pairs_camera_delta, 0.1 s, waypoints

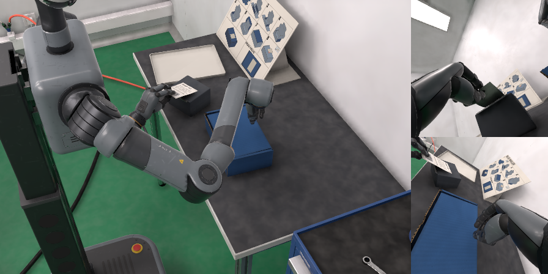R 153 -63 1663, 2 71 70, 8 -70 71, 6, tips 17 36 123, 25 58 124, 6 58 125, -14 58 121. L -126 -153 1815, 67 -37 65, -12 81 58, 0, tips 17 -42 123, 24 -54 124, 6 -53 124, -13 -42 57. Base. Camera 1271, -2 -71 -70

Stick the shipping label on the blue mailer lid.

R: position x=-1 y=+0 z=+1 grip=-1 thumb thumb_x=+0 thumb_y=+0 thumb_z=+0 index index_x=+0 index_y=+0 index_z=+1 middle middle_x=+0 middle_y=+0 middle_z=+0 ring ring_x=+0 ring_y=+0 ring_z=+0 | L: position x=+0 y=+1 z=-1 rotation rx=-0.2 ry=+0.0 rz=+0.0 thumb thumb_x=+2 thumb_y=-14 thumb_z=-6 index index_x=-1 index_y=+9 index_z=-4 middle middle_x=+0 middle_y=+7 middle_z=-4 ring ring_x=+0 ring_y=+1 ring_z=+0 | base forward=+0 left=+0 turn_left=+0.0
